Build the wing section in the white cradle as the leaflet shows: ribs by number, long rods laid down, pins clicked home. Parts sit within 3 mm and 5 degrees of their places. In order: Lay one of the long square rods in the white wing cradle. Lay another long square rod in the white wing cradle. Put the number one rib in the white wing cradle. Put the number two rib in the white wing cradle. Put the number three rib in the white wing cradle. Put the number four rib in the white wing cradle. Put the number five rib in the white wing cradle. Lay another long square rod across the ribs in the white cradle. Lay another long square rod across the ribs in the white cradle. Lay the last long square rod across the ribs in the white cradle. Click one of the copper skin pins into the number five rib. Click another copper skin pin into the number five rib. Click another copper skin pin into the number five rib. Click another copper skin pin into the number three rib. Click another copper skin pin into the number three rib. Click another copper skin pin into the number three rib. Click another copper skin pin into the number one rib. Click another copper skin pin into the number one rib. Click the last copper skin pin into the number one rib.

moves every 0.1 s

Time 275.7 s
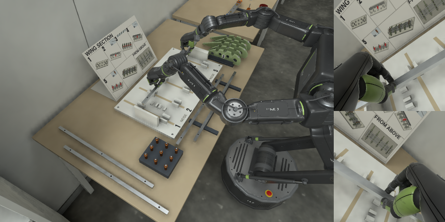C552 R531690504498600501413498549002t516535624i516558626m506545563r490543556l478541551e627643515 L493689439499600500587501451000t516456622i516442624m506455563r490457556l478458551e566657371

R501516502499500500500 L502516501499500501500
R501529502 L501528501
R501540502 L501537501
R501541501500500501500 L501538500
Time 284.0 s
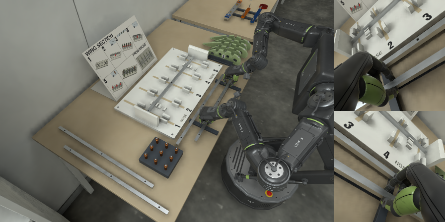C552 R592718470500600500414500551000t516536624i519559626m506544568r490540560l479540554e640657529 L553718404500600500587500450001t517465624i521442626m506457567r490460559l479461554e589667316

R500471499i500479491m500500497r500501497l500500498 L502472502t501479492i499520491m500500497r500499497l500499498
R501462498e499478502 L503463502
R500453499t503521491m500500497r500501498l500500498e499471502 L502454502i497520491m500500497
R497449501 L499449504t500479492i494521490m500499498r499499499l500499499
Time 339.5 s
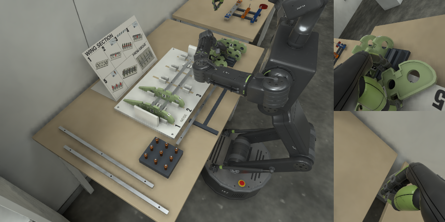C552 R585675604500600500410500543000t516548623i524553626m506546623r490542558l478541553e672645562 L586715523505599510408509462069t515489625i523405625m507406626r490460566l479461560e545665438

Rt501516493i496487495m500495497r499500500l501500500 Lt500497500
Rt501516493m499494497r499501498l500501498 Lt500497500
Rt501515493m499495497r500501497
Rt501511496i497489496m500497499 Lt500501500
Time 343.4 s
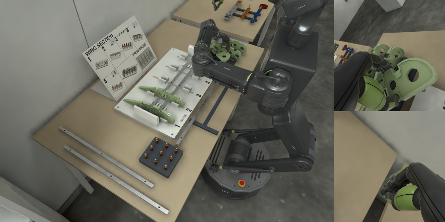C552 R585675604500600500410500543000t516549622i525552626m506546623r490542558l478541553e672646562 L586697523505599511408509462052t515480624i524413626m507412626r490457556l478458551e543654438

L501456499e500468504
Rt500511495 L501461499e502471501
Rt500510496m500497499 L500469498e503473502
L500476498e503482501
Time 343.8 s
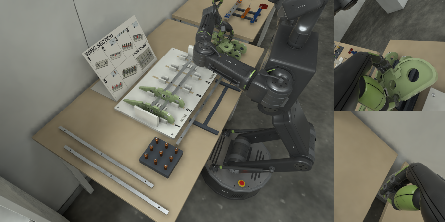C552 R585675604500600500410500543000t516550622i525552626m506546623r490542558l478541553e672646562 L586683523505599511408509462052t515479624i524413626m507412626r490457556l478458551e543641438

L500483499e503490501
Rt500507497i497492497m500499499 L501491499e503496503
Rt500506497r500500501 Le502498501
Rl501499501
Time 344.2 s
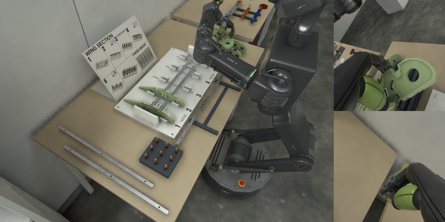C552 R585675604500600500410500543000t517549623i525553626m506546623r490542558l478541553e672645562 L586677523505599510408509462052t515479624i524413626m507412626r490457556l478458551e543638438

Rt500509496i496491496m500498499 L500498498
Rt500511495i496489496m500497498l501500500
Rt500512495m499496498r500500499
Rl500501499
Rt500510496i497490496m500497499l500500499
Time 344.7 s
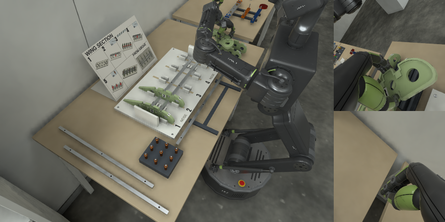C552 R585675604500600500410500543000t516550622i525552626m505546623r490542558l479541553e672645562 L586677523505599510408509462052t515479624i524413626m507412626r490457556l478458551e543638438

Rt501509496
Rt501508497i497491497m500498500
Rt500506497i497492497m500499499l500500501
Rt499504498i497493497m500501500r500500501
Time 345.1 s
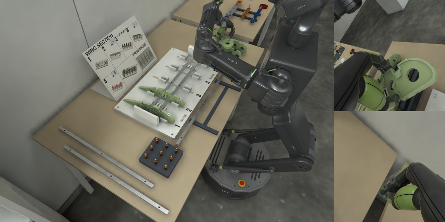C552 R585675604500600500410500543000t516549623i525553626m506545623r490542558l478541552e672645562 L586677523505599510408509462052t515479624i524413626m507412626r490457556l478458551e543638438

Rt500503498r500500502l500499502
Rt500510496i497491496m500498499
R500498497t500511495i496490496m500497498r499500500l501500500 L500498498501500500500
R496495490500496502500t500503498i498495498m500503500r500500501l501500501 L495495495503498498500
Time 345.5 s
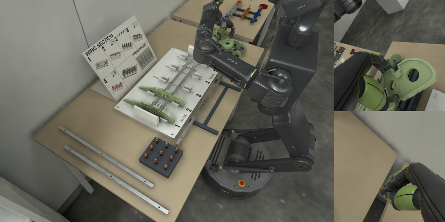C552 R584675604500600500409500542000t516549622i524553626m506546623r490542559l479540554e672645562 L586677523505599511408509462052t515479624i524413626m507412626r490457556l478458551e543638438

R491490480499491504500t499488501i499506500m501514502r500500502l500500502 L489492492505496495500
R486486471498487506500t499478502i500513499m501516502r500497504l501498503 L483490489506495493500e484503480
R482483465498485507500t499477503i500514500m500517503r500498504l501498503 L481489488507494492500
R481482463498484508500i500510500m500513502l501499503 L481489488508493492500
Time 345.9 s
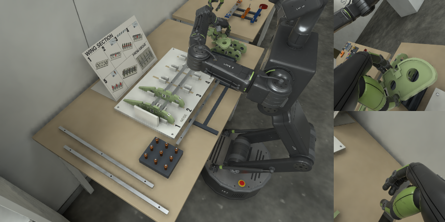C552 R578670591491600497403492524020t516529624i524566626m506563624r490539564l479538557e672646561 L579674519514597521413523456052t515480624i524413626m507412626r490457556l478458551e536640429

R481483462498483508500r500500502 L481489489508493492500
R481484463498483508500r500500502 L481489489508494492500
R481483463498483508500l500501501 L482489489508494491500
R482483463498483507500r500501501 L481490488508494492500
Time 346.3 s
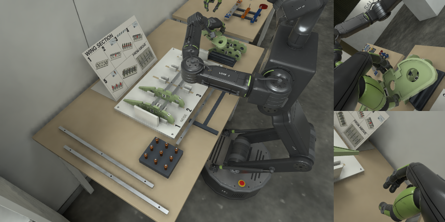C552 R569663576482598491402481499027t516526624i524568626m506568625r490540566l479539559e670646562 L571669515524591534422539451052t515480624i524413626m507412626r490457556l478458551e529646417

R482483463498483507500 L481490488507494492500e491511476
R481483463498483508500e486499502 L481489488507493492500
R481482463498483508500e485498503 L482489488508493492500
R481483463498484508500 L482490488508494492500
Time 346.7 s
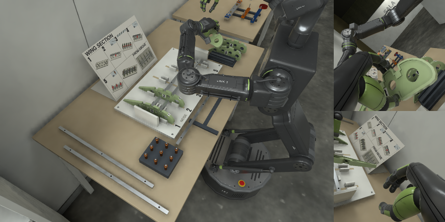C552 R561656560475595482407471476027t516526624i524568626m506568625r490540566l479539560e664645563 L563665511530583546432553449052t515480624i524413626m507412626r490457556l478458551e526651406

R480484463498484508500 L481491489508494492500
R480483463498483508500 L481490489508494492500
R481483463498483507500 L482490488507494491500
R481484463498483507500 L482490488507494492500
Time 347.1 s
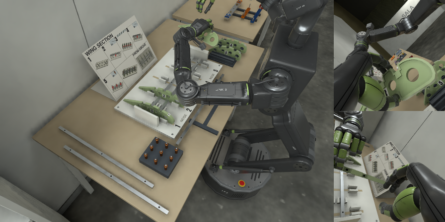C552 R553650546470592474418461458027t516526624i524568626m506568625r490540566l479539560e654646565 L556662508535575557443565449052t515480624i524413626m507412626r490457556l478458551e525659397

R481484463498483508500e470500502 L482490488508493492500
R481483463498483508500 L482490489508493492500
R481483463498484508500 L482490489508494492500
R482485466498485507500 L484490489507494492500
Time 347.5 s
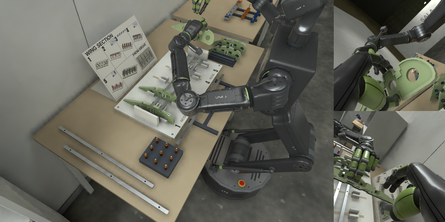C552 R544643528468587462438450439027t516526624i524568626m506568625r490540566l479539560e640647564 L547657504537562569458578453052t515480624i524413626m507412626r490457556l478458551e526667390

R484486469498486506500 L485492490507494493500
R487489476499489505500 L488493492506496494500
R491492482499493504500 L491494493504497496500
R496495490499496502500 L496495496502498498500
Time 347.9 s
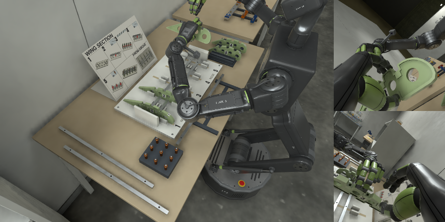C552 R539639519468584456451446432027t516526624i524568626m506568625r490540566l479539560e629647562 L541654501537554576468584456052t515480624i524413626m507412626r490457556l478458551e528672386

L500497498
hold
hold
hold
hold
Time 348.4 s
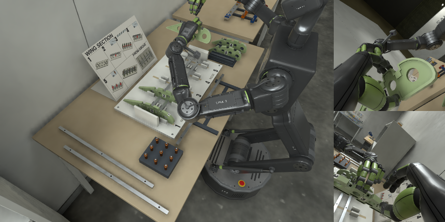C552 R539639519469584455451445432027t516526624i524568626m506568625r490540566l479539560e628648562 L542654501537553576468584456052t515480624i524413626m507412626r490457556l478458551e528673386

R497507494
R493516489499500501500e497508499
R491521487498499501500e498509499
R492521487
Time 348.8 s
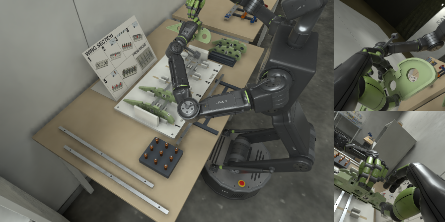C552 R537643516468583454452444432027t516526624i524568626m506568625r490540566l479539560e628650562 L542654501537553576468584456052t515480624i524413626m507412626r490457556l478458551e528673386

R494517489
R496511491
R498507493
R498506495 Lt501472492i498513500
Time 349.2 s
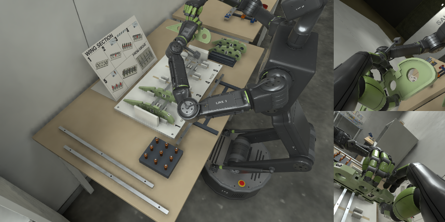C552 R534650512468583453452444432027t516526624i524568626m506568625r490540566l479539560e627653561 L542654501537553576468584456052t515480624i524413626m507412626r490457556l478458551e528673386

R499503497
hold
hold
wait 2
Rt499505500i500494500m500495500
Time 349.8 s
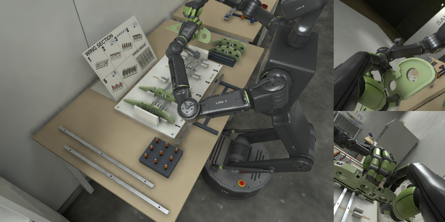C552 R534652512468583453452444432027t516526624i524568626m506568625r490540566l479539560e626653561 L542654501537553576468584456052t515480624i523413626m506412626r490457556l478458551e528673386

hold
Rt500505500i499493500m500495500
Rt500504500i499493500m500495500
Rt500504500i500493500m500495500
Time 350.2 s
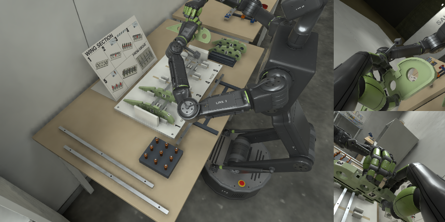C552 R534652512468583453452444432015t515532624i524561626m506562625r490540566l479539560e626653561 L542654501537553576468584456052t515480624i523413626m506412626r490457556l478458551e528673386

Rt500504500i500498499m500495500
Rt500505500m500495500
Rt500499500m500495500
Rt500506498i499494499m500497498 Lt500473491i500514499
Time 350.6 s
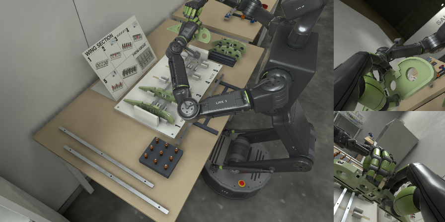C552 R534651512468583453452444432010t515533625i524559625m507557626r490540566l479539560e626653561 L542654501537553576468584456052t516480624i523413626m506413626r490457556l478458551e528673386

Rt502517493i498489497m499493495r500500497l500500498
Rt503528488i498485495m499490493
Rt503528488i497485494m499488494r500500497l501500497
Rr500500497
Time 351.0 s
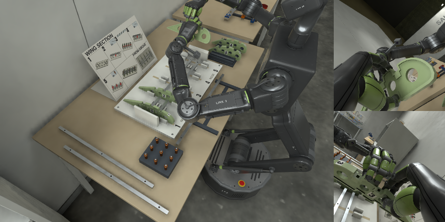C552 R534651512468583453452444433006t515536624i524557626m506557625r490540563l479539557e626653561 L542654501537553576468584456052t515480624i524414625m507413626r490457556l478458551e528673386

Rr500500497l501500498
Rr500500497l500500498
Rr500500497l500500498
hold
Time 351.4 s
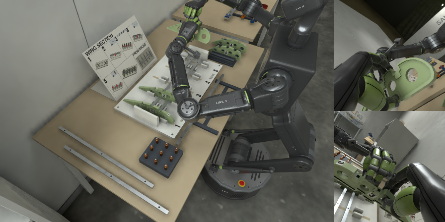C552 R534651512468583453452444433006t515536624i523557626m506557625r490540559l479540554e626653561 L542654501537553576468584456052t515480624i524414625m507413626r490457556l478458551e528673386

Rr500501497l500501498
hold
hold
Rt503526489r499501499l500501498
hold
hold
Rr500502499
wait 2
L501499498t500486497i500506500m500507499
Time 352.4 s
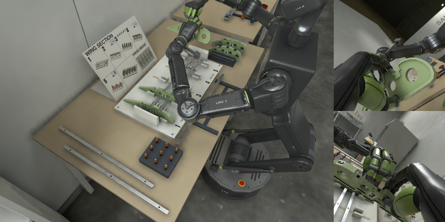C552 R534651512468583453452444433006t515536624i523557626m506556625r490543556l478541551e626653561 L542654501537553576468584456052t515480624i524414625m506413626r490457556l478458551e528673386

Lt501500500i500501500m500501500
Lt500502500i500498500m500498500
Lt500503500i500496500m500495500
Lt500515500i500489500m500489500r500501502l500501501
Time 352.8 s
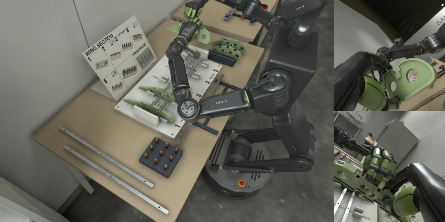C552 R534652512468583453452444432006t515535624i523557626m506556625r490543556l478541551e626653561 L542654501537553576468584457058t514484624i524411626m507411626r490457556l478458551e528673386

Lt501528500i500482499m500482500r500504504l501502505
Lt501528498i500488499m500489499r500501505l500501504
Lt501512499i500498500m500498499r500501503l501502504
Lt500499500r500499504l500501504
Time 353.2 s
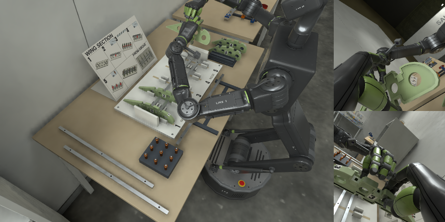C552 R534652512468583454452444432006t514535624i523557625m506557625r490543556l478541551e626653561 L542654501537553576468584457096t515511623i524396625m507396625r490459560l478460555e528673386

Ll501501504
L498496494t500497501r500499503
L494489486r500500502
L489483475e501501487
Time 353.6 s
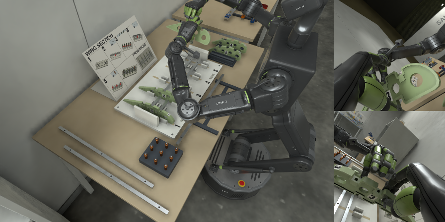C552 R534652512468583453452444432006t514535624i523557625m506557625r490543556l478541551e626653561 L540653499537553576468584457095t515508624i524399625m507399625r490458564l479461559e527672384

L484478465499499499500r500501501l500500501
L481481459497496498500r500501501
L481489458494491498500
L482498461492487497500
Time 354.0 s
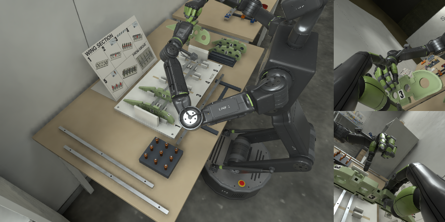C552 R534652511468583453452444432006t514535624i523557625m506557625r490543556l478541551e627653561 L532646483533556576473583451094t515508624i524399625m507399625r490459565l479461560e528669370

L483505465490486496500e508482454
R501498499 L485508468490486496500e510479456
L485509470490485496500
L485509471490485496500
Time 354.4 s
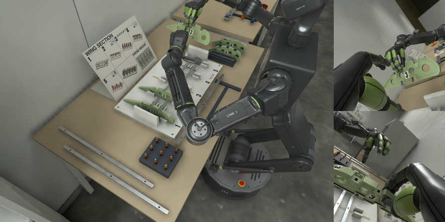C552 R534652511468583454452444432006t514535624i523557625m506557625r490543556l478541551e626653561 L525650469520566573490575435094t515508624i524399625m507399625r490460566l479461560e533661351

L485509470490485496500
L486509470490486496500
L485508470489485496500
L485508471489485496500
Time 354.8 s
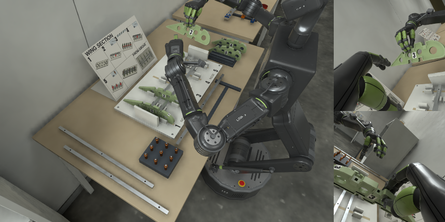C552 R533652511468583454452444432006t514535624i523557625m506557625r490543556l478541551e626653561 L518655456509575565511564424094t515508624i524399625m507399625r490460566l479461560e540653338

L485509471490485496500
L485509471490485496500
L485509471490485496500
Ri498485493 L485509471489485496500
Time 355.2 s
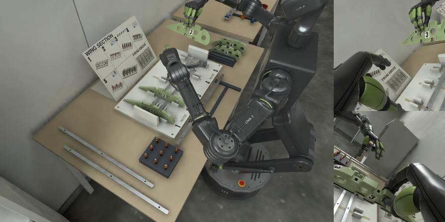C552 R533652511468583454452444432006t514535624i523557625m506557625r490543556l478541551e626653561 L510659443501584554532551420094t515508624i524399625m507399625r490460566l479461560e547648330

L485509471489485496500
L484508472490485496500
L484510472489485496500
L485510472489485496500
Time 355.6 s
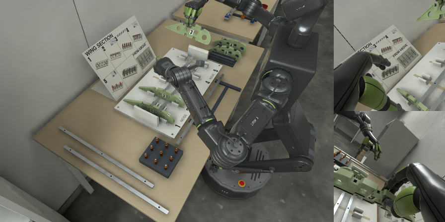C552 R533652511468583454452444432006t514535624i524556625m506557625r490543556l478541551e626653561 L503664430496592540553536423094t515508624i524399625m507399625r490460566l479461560e551646326

L485509472490485496500
Re499500500 L484509471490485496500e503495497
L484509472489485496500
L484509472489485496500
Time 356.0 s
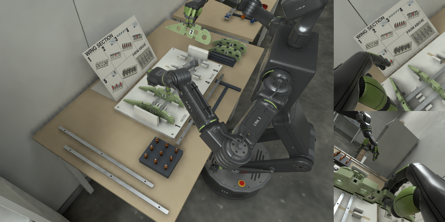C552 R533652511468583454452444432006t514535624i524556625m506557625r490543556l478541551e626653561 L496668419495596526569523431094t515508624i524399625m507399625r490460566l479461560e553645325

Rt506526489i497486494 L484510473489485496500
L484510472489485496500
L485509473490486496500
L486508476491487497500
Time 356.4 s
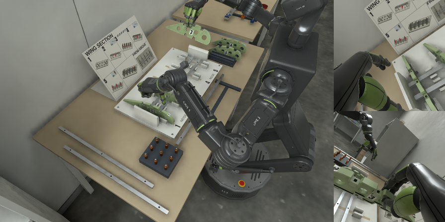C552 R533652511468583454452444432006t514535624i524556625m506557625r490543556l478541551e626653561 L489673406497599510584508446094t515508624i524399625m507399625r490460566l479461560e552645325

L489506481492490497500
L494504488495494498500
L498501495498497500500
hold
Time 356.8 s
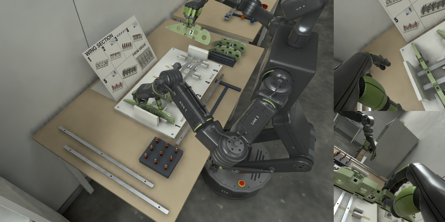C552 R533652511468583454452444432006t514535624i524556625m506557625r490543556l478541551e626653561 L485676399500600501590500457094t515508624i524399625m507399625r490460566l479461560e550645326

hold
hold
hold
L502499501
L502499502
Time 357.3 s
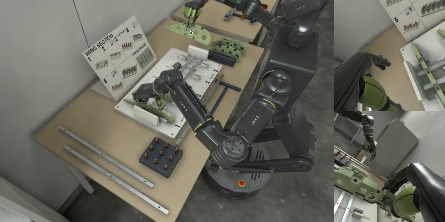C552 R533652511468583454452444432006t514535624i524556625m506557625r490543556l478541551e626653561 L485676399500600501590500457094t515508624i524399625m507399625r490460566l479461560e550645326

hold
hold
hold
R497504493502500498500t506524490m499489494
R492510484504500496500t506523491i497487495m499489495
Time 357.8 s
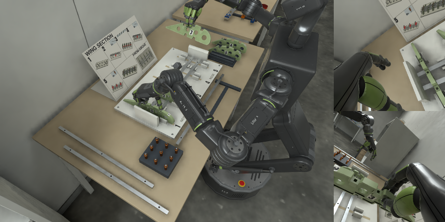C552 R533653510469584455452445432006t514535624i524556625m506557625r490543556l478541551e625653561 L485676399500600501590500457094t515508624i524399625m507399625r490460566l479461560e550645327

R486515475507499495500t506522492m499490495
R483519469509499494500t505521492
R481523465510499493500m500491495e468490487
R480524463510500492500t505521492i497487495m500491496
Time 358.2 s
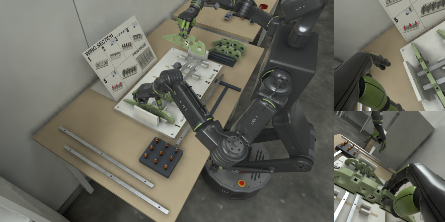C552 R526662498478591465449458425007t515535624i524556626m506557625r490543556l478541551e615651557 L485676399500600500590500457094t515508624i524399625m507399625r490460566l479461560e550645327

R479524463510500492500 L502498500
R479524463510499492500t505520493i498488495
R480525463510499492500
R481526464510500493500e463491470
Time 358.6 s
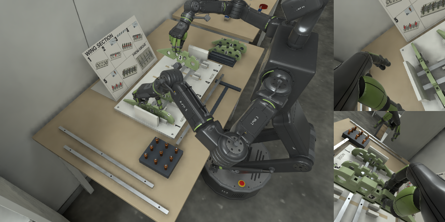C552 R517674482490597479446477419007t516534624i524556626m507556625r490543556l478541551e598648546 L485676399500600501590500457094t515508624i524399625m507399625r490460566l479461560e550645327

R483529470509500494500e470496472
R487533476507500495500e476503475
R493534486504500497500e486511484
R498530494502500499500e492512491
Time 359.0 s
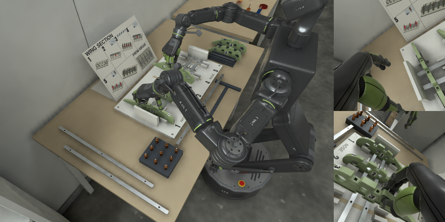C552 R511688471498599490445490417007t516534624i524556625m507556625r490543556l478541551e588648536 L485676399500600501590500457094t515508624i524399625m507399625r490460566l479461560e550645327

R501524499t504521492m499493497
R502516500
R502507500
hold
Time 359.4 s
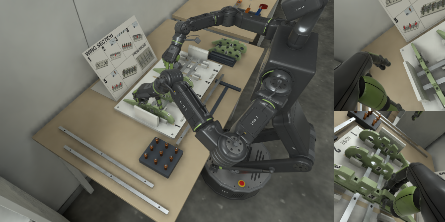C552 R511696471498600490445491417007t516534624i524556626m506556625r490543556l478541551e588652535 L485676399500600501590501457094t515508624i524399625m507399625r490460566l479461560e550645327

hold
hold
hold
hold
R502498502
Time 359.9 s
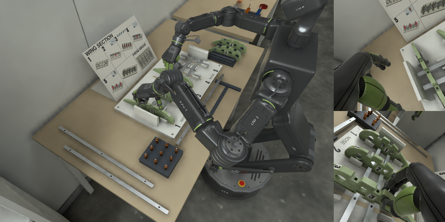C552 R511696471498600490445491417007t516534624i524556626m506556625r490543556l478541551e588652536 L485676399500600501590500457094t515508624i524399625m507399625r490460566l479461560e550645327

R502498503
hold
R502497501
hold
hold
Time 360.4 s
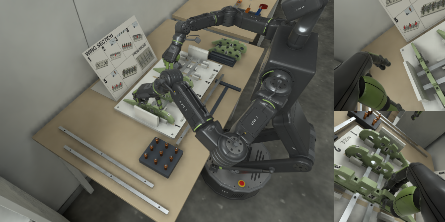C552 R511696472498600490445491417007t516534624i524556626m506556625r490543556l478541551e589652536 L485676399500600501590500457094t515508624i524399625m507399625r490460566l479461560e550645327

R501506500501496497500
R500513499501492495500
R500515499501494496500
R500513500
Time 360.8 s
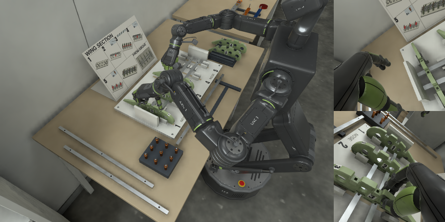C552 R511702472504600492451495413007t516534624i524556626m506556625r490543556l478541551e586655532 L485676399500600501590500457094t515508624i524399625m507399625r490460566l479461560e550645327

R502510501500499500500
R502507501
R501505501500500500500t503521493i497487495m499494497
R501505500
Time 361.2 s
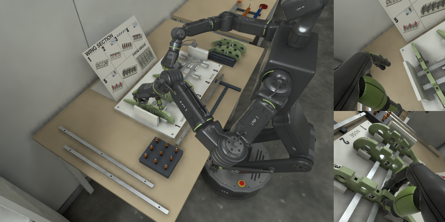C552 R511705472504600492451495413007t516534624i524556626m506556625r490543556l478541551e586657532 L485676399500600501590501457094t515508624i524399625m507399625r490460566l479461560e550645327

R502503500
hold
R502499501
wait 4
R501500501
Rt503520492i496486494
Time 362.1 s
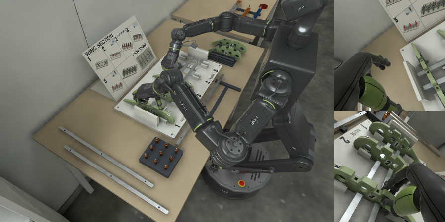C552 R511706472504600492451495413007t516535625i525556626m506557625r490543556l478541551e586658531 L485676399500600501590500457094t515508624i524399625m507399625r490460566l479461560e550645327

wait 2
Rt501510497i499493497m500497499
Rt501500500i501500500m500500501
Rt500498500i501502500m500502500
Rt500496500i500504500m500504500
R502500500t500493500i500509500m500508499r500499502l500499501
